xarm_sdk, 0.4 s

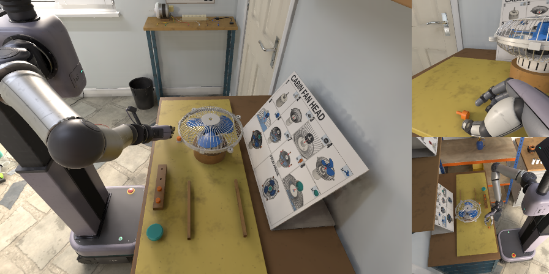R 371 4 39, 4 76 -64, 100 -5 0, 16, tips 13 19 104, 13 59 105, 6 36 62, -8 34 56. Base. Camera 484 -657 630, 4 72 -69, 100 -5 1
arm.set_servo_cartesian([370.6, 4.1, 38.8, 179.9, -50.0, 86.9])
arm.set_gripper_position(172)
arm.move_thumb(12.8, 18.9, 104.3)
arm.move_index(12.5, 59.4, 105.1)
arm.move_middle(5.6, 36.3, 62.2)
arm.move_ring(-8.4, 33.9, 55.7)
base.move(0.0, 0.0, 0.0)

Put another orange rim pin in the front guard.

arm.set_servo_cartesian([370.8, 16.3, 28.1, 179.8, -50.0, 86.8])
arm.set_gripper_position(176)
arm.move_thumb(12.7, 17.9, 104.6)
arm.move_index(12.0, 59.5, 105.7)
arm.move_middle(5.6, 37.1, 62.0)
arm.move_ring(-8.4, 33.9, 55.9)
